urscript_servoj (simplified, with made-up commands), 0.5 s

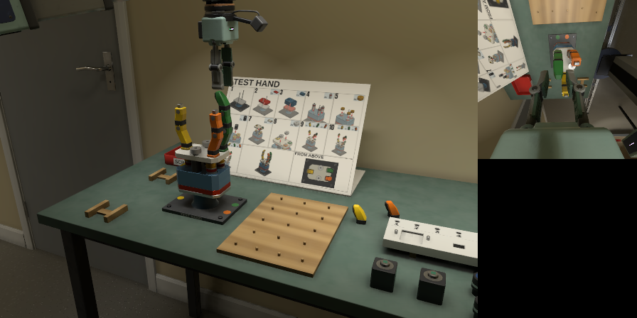R joints 36 99 109 109 0 -99 53, 595 -390 311, 0 0 -100, -100 -3 0, 31. Torso joints 706. Base. Camera -176 -850 456, 82 45 -35, 47 -88 -2
servoj([0.6220, 1.7233, 0.109, 0.109, 0.0011, -1.7198, 0.9214])
rq_move(172)
set_torso([0.706])
set_base([0.000, 0.000, 0.0000])

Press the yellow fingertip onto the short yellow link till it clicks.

servoj([0.6898, 1.6704, 0.135, 0.135, -0.0033, -1.6717, 0.8155])
rq_move(159)
set_base([0.000, 0.000, 0.0003])
